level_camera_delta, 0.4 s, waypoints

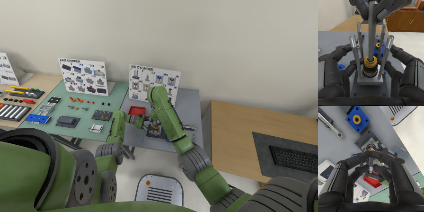R -7 645 346, 0 100 0, -76 0 -65, 0, tips 19 -6 144, 18 4 143, -18 11 146, -18 -11 146. L -19 730 359, 96 26 -14, -14 0 -99, 74, tips 18 45 147, 18 -45 147, -18 -23 147, -18 22 147. Base. Camera 828, 0 81 59, 100 0 0

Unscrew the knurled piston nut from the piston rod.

R489500496500579500500t499512493i500484491m500477488r500523488 L500500500500500500501t500500500i500500500m500510497r500489497 B500500500
